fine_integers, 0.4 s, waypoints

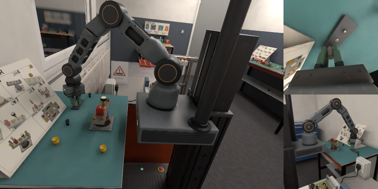R 513 -119 37, 0 0 -100, -74 -67 0, 18. Base. Camera 234 634 480, -10 -89 -44, -99 6 10
51289,-11938,3723,-28705,12758,-4,1802,0,0,0

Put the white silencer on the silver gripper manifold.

51227,-11859,4316,-28733,12696,-3,0,-2,1,-1
